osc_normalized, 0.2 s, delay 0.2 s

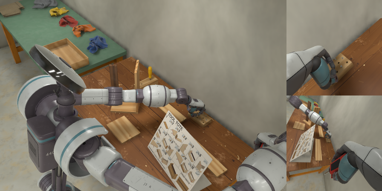R 636 -615 454, -1 -1 -100, 64 77 -1, 34, tips 7 29 151, 30 80 153, 8 88 154. L 943 -19 54, 8 -2 -100, -96 27 -8, 0, tips 24 -46 133, 27 -69 135, 9 -56 78. Base. Camera -249 -894 1500, 47 58 -66, 77 -64 -1

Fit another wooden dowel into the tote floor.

[0.000, 0.000, 0.000, 0.000, 0.000, 0.000, 0.67, 0.000, 0.000, 0.000, 0.000, 0.000, 0.000, 0.000, 0.000, 0.000, 0.021, 0.027, 0.260, 0.018, -0.022, -0.016, 1.00, 0.000, 0.000, 0.000, 0.000, 0.000, 0.000, 0.000, 0.000, 0.000, 0.000, 0.000, 0.000]
